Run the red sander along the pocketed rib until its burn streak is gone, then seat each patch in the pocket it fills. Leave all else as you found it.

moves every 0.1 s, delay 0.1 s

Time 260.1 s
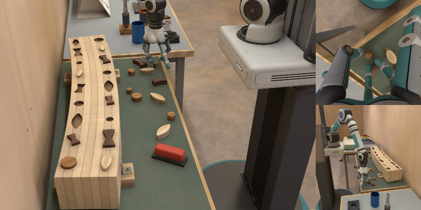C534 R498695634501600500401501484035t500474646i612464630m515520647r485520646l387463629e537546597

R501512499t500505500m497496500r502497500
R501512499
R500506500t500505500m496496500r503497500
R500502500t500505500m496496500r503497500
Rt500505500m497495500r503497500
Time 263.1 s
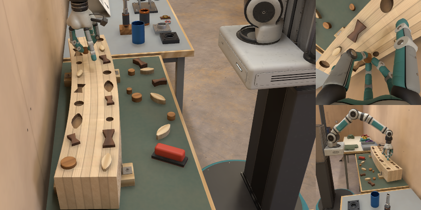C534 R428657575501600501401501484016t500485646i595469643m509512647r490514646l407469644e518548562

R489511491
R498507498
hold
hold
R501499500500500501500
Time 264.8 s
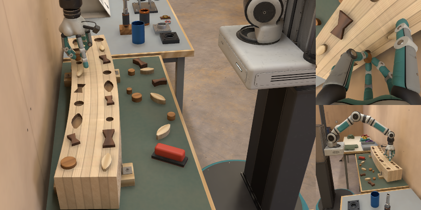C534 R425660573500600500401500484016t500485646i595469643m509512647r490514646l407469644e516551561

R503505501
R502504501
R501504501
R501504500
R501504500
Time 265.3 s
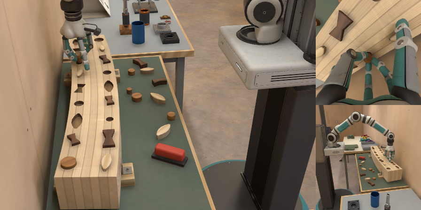C534 R426663574500600500401500484016t500485646i595469643m509512647r490514646l407469644e515552561

R501504500
R501505500
R501506501
hold
hold
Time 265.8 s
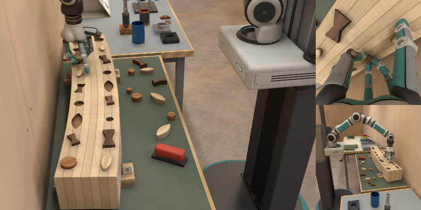C534 R426666574500600500401500484016t500485646i595469643m509512646r490514646l407469644e514553562

Rt500515491m491489492r507488493
Rt500507497m495494497r503494497
Rt500499500m500499500r501500500
R501499500m501500500r500501500
Rm501501500
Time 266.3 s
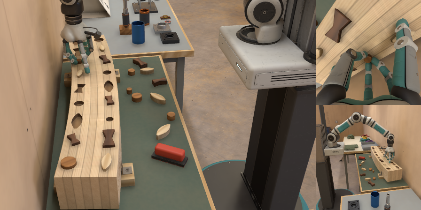C534 R426666574500600500401500484019t500482647i595469643m510513647r490515646l407469644e514553562

Rt500500499r499501499
Rt500499500m501502500r499501500
Rt500495500i502499499m504506500r497505500l498499499
R501497500t500490500i509497493m507511500r495507501l490497493
R501488500t500488500i512496491m508512500r493509501l486496490
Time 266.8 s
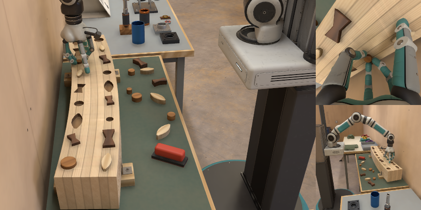C534 R426665574500600500401500484029t500477647i599468641m513518646r487519646l404468642e514553562

R503479499t500491500i510497492r494507500l487496490
R513484493m503504500l489497491
R523496487i506498495l493498494
R518506490
R507511496i504499496
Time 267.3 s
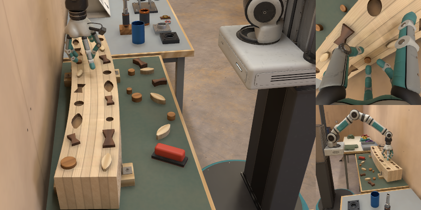C534 R432661570500600501401500484048t500469647i605466636m519526646r481526646l389464630e519546560

R501509500l499499499
R500502501
R501495501i505499496
R502489501r500500501
R508483500i504498496r500500501
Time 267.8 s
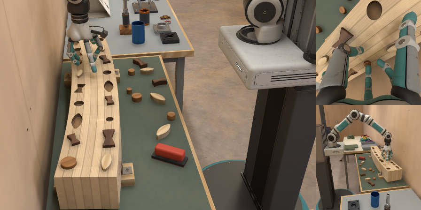C534 R432661570500600500401500484048t500468647i607466634m519526646r481526646l388463629e519546560

R517481499500498500500i504498496
R532486498500494500500i504498496
R544495497500490500500i507498494
R551503497500487500500i504499496
R552509497500486499500i503499497
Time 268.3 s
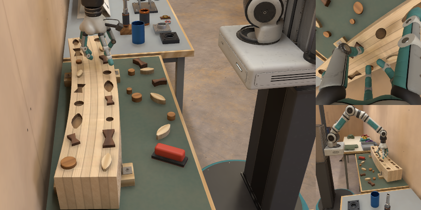C534 R450657568499600501404499471048t500469647i612464630m519526646r481526647l388463629e532534558

R551514497500486499500
R550517497500487499500
R549520496500487499500
R547522496500486500500
R545526496500486500500
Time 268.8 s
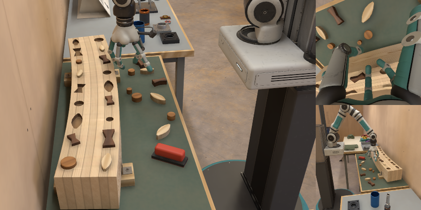C534 R476667566500600501415500447047t500469647i613463629m519526646r481526647l388463629e543528557

R544529496500487499500
R541533496500487499500
R537536496500487500500
R529537497500489500500
R521536498500491500500
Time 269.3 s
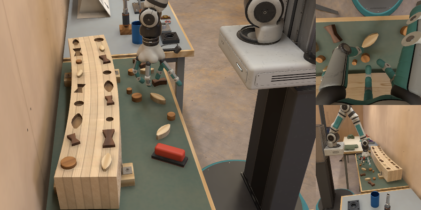C534 R496686564500600501430501429047t500468647i613463629m519526646r481526647l388463629e538530558

R512528499
R505518500500498500500
R501508501
hold
hold
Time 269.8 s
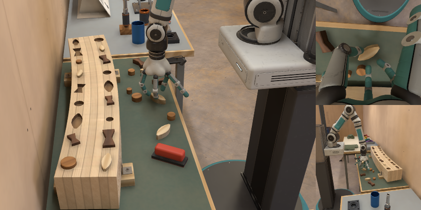C534 R499695564500600501433501425047t500468647i613463629m519526646r481526647l388463629e531535559

R501499500
R501500500t500502500m499499500r501498500
R502507500t500505500m497496500r503495500
R502514501r503495500
R502513501499501500500t500505500m497496500r504495500
R501507501t500505500m497496500r504495499
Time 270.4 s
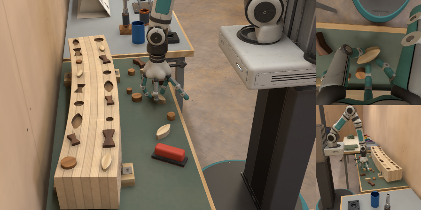C534 R500699564500600500433500426037t500474647i613463629m516522646r484521647l388463629e527538560

R501502501t500505500m497496500r504495499
Rt500505500m497496500r503495500
R501500500t500499500m497496500r500500499
Rt500506497i498501501m497496497r503495497l501501501
Rt500513493i494502505m494491494r507490494l505502505
R501499501t500519490i494502505m492488492r509487492l506502505
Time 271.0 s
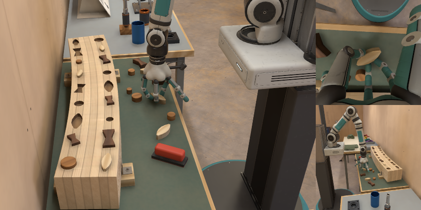C534 R500700564500600500433500426030t500476647i611464630m513518647r487518646l388463630e527539560

R500493500i494502505l506502505
R499484499i494502505l506502505
R493472495500505500500t500517491i494502505l506502505
R486463491500510500500i494502504l506502504
R477459487500513500500i494502504l506502504
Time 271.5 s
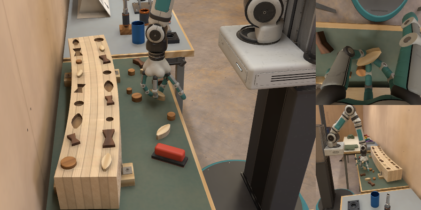C534 R498691563500600500429500430028t500478646i603467637m513518646r488518646l397466637e535532558

R471459483500515500500i494502504r507487493l505502503
R466461480500516500500i493502504l507502504
R465463479500516500500i493502504
R464466478500516500500l505502503
R464468476500516500500i495502502m494488494l504502502
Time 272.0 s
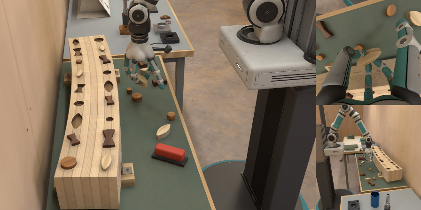C534 R481671552500600501412501453028t500478646i593470643m512518646r488518646l406469643e543527551

R463471473499516500500
R464475469499516500500
R468483467500514500500l502500501
R472491467500512501500
R481501477499507501500
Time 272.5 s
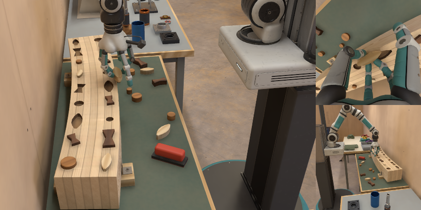C534 R462658536501600501402501479028t500478646i589471645m513518646r488518646l410471645e538531545

R490506488
R497505496
hold
hold
hold
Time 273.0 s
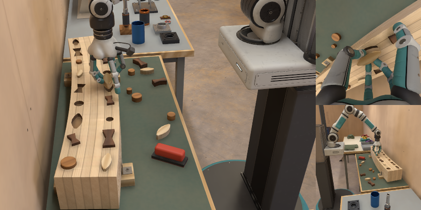C534 R457660531500600500401500483028t500478646i589471645m513518646r488518646l411471645e535533544

hold
Rr506486493
hold
R501499502
hold
hold
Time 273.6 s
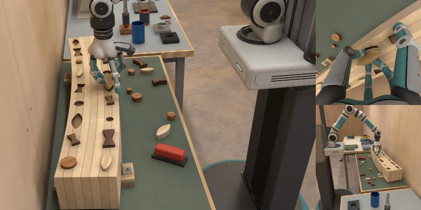C534 R458660531500600500401500483028t500478646i589471645m513518646r487518646l411471645e535533544

hold
R501500501500501500500
R501502502500502500500
R502504503
R502504503501501500500
R501504502
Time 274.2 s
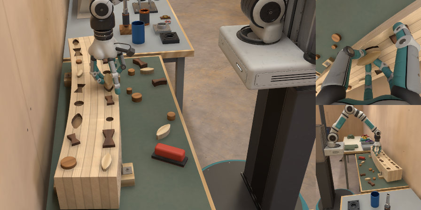C534 R458662531500600500401500485028t500478646i589471645m513518646r487518646l411471645e534533544

R500504501500500500500
R500504501
R501504501
R501504501
R501505501
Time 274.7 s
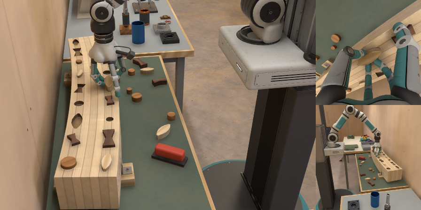C534 R458664532500600501401501485028t500478646i589471645m513518646r487518646l411471645e533534543

R501505501
hold
hold
Rt500512494m496491496r504490496
R501499502t500504499m499497499r501497499
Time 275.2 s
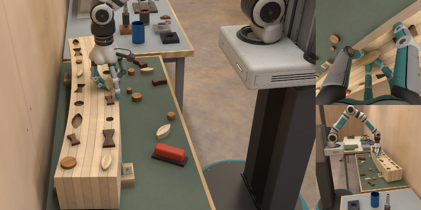C534 R458666531500600501401501485028t500478646i589471645m513518646r487518646l411471645e532535543

Rt500499500m500501500r500501500
R501499501m500501500
Rt500499499m500501499r499500499
Rm501501500r499500500
Rt500497500i502499499m502503500r497503500l498500499
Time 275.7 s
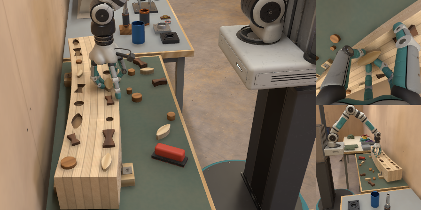C534 R458666532500600501401501485033t500475646i589471645m514520646r487520646l411471645e532535543

R501497501t500492500i510497495m505506500r494506500l490497495
R501488501t500490500i516495491m507509500r492510500l487496492
R503480503t500493500m505506500r495507500l487496492
R513485511i512496491r498504500l489496492
R521496519i510497492l489496491
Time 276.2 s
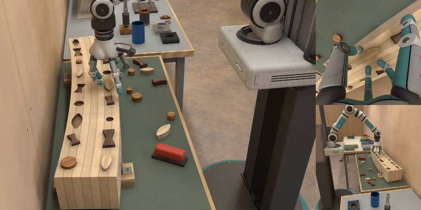C534 R460660533500600501401500485053t500466646i605466636m520528646r480528646l396466637e537531545

R517507516499500500500i508497494l492497493
R507511507
R501508501
hold
R501495500i502499498m500501501r500500501l499500499
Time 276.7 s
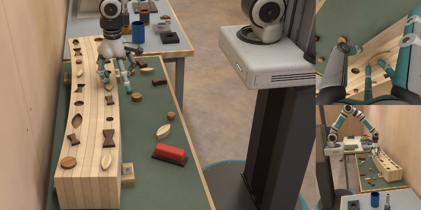C534 R464663537500600500401500485052t500465646i611464631m520527646r480527646l388463630e538531546

R502491501
R507490507500499500500
R515494515500498500500i501500499
R524504525500496500500
R530515532500493500500
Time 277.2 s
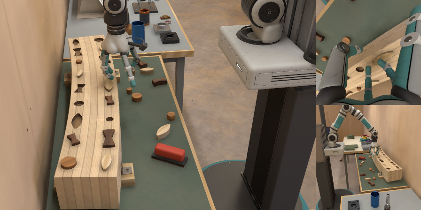C534 R470661543500600500402500482053t500465646i613463629m520528647r480528647l387463629e543528549

R528525537500491500500
R523531538500491500500
R514538536500491500500
R506542533501491500500
R501544525501492500500
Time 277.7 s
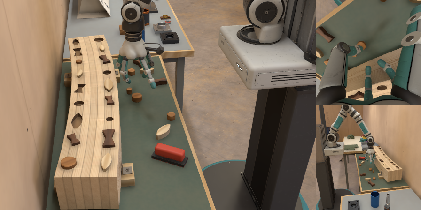C534 R479679562500600500406500466053t500465646i613463629m520528647r480528647l387463629e535532557

R500542516501493500500
R501532508
R502520503500498501500
R501509501
R500502500500500500500
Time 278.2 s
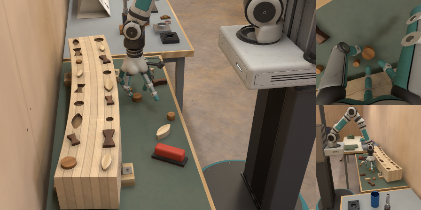C534 R479695566500600500409500459053t500465646i613463629m520528647r480528647l387463629e525541560

hold
R501499500
hold
hold
R502507501t500503500m498497500r502497500
R503514501t500505500m497495500r503496500
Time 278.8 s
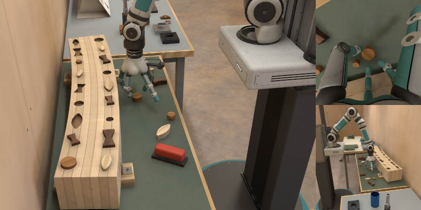C534 R479696566500600500409500459052t500466646i613463629m520528647r480527647l387463629e524542560

R502513501r503496500
R501507500t500505500m497495500r503495500
R501502500t500505500m497496500r503495500
Rt500505500m497496500r503495500
Rt500505500m497495500r504495500
